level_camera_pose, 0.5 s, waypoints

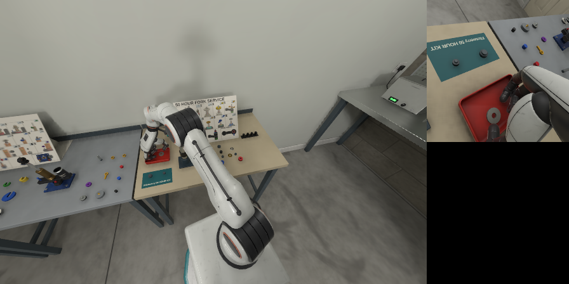R -350 746 579, 21 96 19, -73 29 -62, 32, tips 23 30 157, 23 105 157, 8 62 105, -14 58 90, -30 54 82. Base. Head -23 48. Camera 1521, 0 74 67, 100 0 0
R412687395521596519427529438032t500500500i500500500m500500500r500500500l500500500 B500500500 E500500

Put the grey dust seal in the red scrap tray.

R413677395522596519426529440032i499501503m500500501r499499504l500501502
